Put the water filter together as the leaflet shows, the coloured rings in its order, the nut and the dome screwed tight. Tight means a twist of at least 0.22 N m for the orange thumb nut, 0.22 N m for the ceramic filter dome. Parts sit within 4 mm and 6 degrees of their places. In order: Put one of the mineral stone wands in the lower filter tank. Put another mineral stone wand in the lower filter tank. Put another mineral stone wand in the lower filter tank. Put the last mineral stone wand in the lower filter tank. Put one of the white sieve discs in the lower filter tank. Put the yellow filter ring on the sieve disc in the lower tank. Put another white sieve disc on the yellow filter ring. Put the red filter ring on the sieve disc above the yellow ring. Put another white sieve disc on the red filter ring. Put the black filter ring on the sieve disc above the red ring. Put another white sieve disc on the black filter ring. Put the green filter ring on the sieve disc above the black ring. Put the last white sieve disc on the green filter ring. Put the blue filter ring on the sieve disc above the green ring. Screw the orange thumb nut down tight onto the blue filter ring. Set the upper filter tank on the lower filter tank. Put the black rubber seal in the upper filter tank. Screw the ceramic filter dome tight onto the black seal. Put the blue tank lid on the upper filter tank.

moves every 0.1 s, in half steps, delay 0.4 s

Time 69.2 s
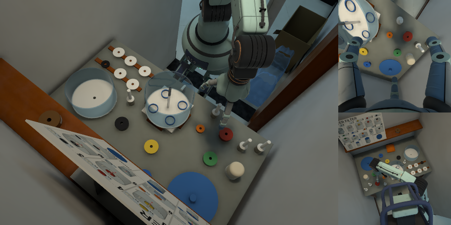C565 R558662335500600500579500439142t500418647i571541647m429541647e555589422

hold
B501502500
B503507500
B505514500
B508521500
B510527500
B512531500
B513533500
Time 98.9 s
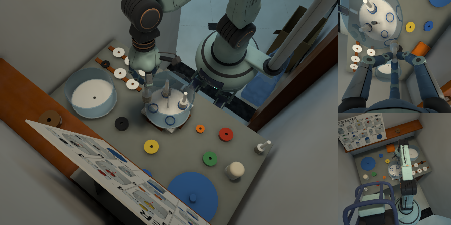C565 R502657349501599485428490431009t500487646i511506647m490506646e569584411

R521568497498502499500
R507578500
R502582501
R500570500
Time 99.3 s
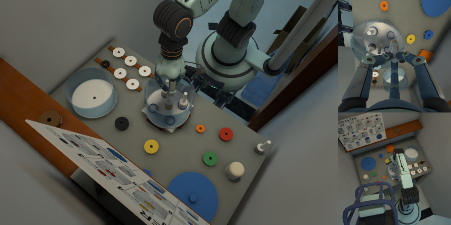C565 R517666347503598481421490439009t500488646i511506647m490506646e576582417

R500552500
R500532500
R500514500
hold
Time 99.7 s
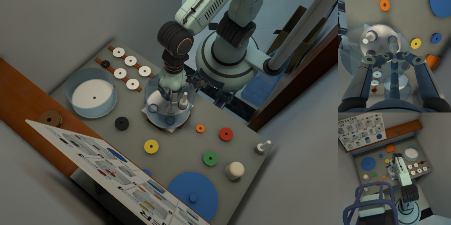C565 R518683347503598481421490439009t500488646i511506647m490506646e572583413

R500500500
hold
hold
R500502500
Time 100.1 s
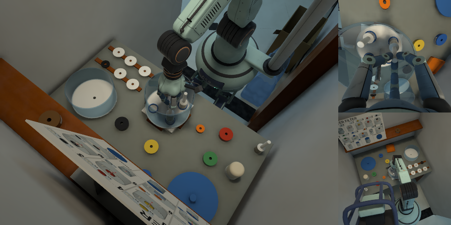C565 R518687347503598481421490439009t500488646i511506647m490506646e571583412

R501506498
R502510497
R501512498
R500512500
R500510500
R500510500
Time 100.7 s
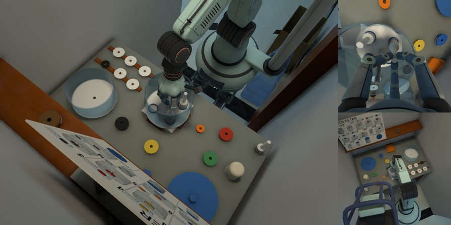C565 R518689346503598481421490439009t500488646i511506647m490506646e570583411

R500510500
R500508500
R500506500
hold
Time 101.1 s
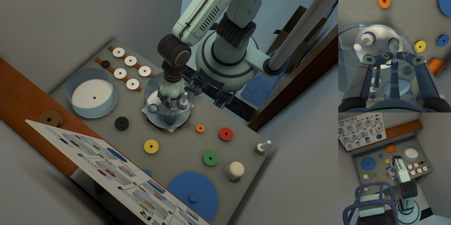C565 R518691346503598481421490439009t500488646i511506647m490506646e569584410

hold
Rt500505498i492495496m506496497
Rt500501500i499500500m501500500
Rt500498500i502501500m498501500
Rt500496500i503502500m497502500
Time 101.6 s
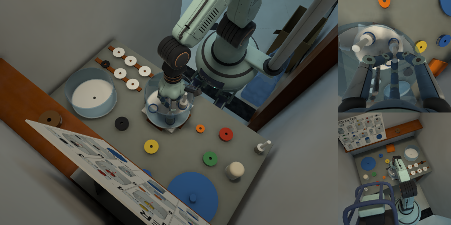C565 R518692346502598481421490439009t500488646i511506647m490506646e569584410

Rt500493499i506503499m494503499
Rt500494500i506503499m494503500
Ri504502499m496502500
Rt500499500i501501500
